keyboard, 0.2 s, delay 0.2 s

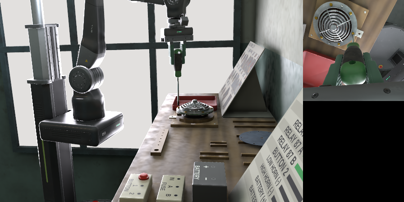R 90 148 1251, 0 100 0, -95 0 -32, 31. Base. Camera 378, -1 23 97, 100 4 0

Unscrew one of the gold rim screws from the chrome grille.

> d1 e24 x10
